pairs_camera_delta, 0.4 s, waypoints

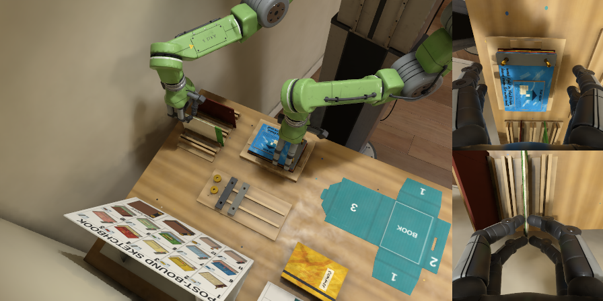R -123 -116 1078, 10 45 89, -49 80 -35, 2, tips 19 -11 145, 18 7 143, -18 9 144, -18 -7 144. L 197 -17 1042, 9 45 89, -48 80 -35, 126, tips 18 74 147, 18 -74 147, -18 -74 146, -18 74 146. Base. Camera 1014, -9 -45 -89

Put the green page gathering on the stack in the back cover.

R: position x=+3 y=+8 z=+14 rotation rx=-0.2 ry=-0.1 rz=+0.1 grip=+11 thumb thumb_x=+0 thumb_y=-4 thumb_z=+2 index index_x=+0 index_y=+7 index_z=+3 middle middle_x=+0 middle_y=+6 middle_z=+3 ring ring_x=+0 ring_y=-7 ring_z=+3 | L: position x=-3 y=-9 z=-16 rotation rx=+0.0 ry=+0.1 rz=-0.1 grip=-1 index index_x=+0 index_y=+0 index_z=+0 middle middle_x=+0 middle_y=+1 middle_z=+0 ring ring_x=+0 ring_y=+0 ring_z=+0 | base forward=+0 left=+0 turn_left=+0.0
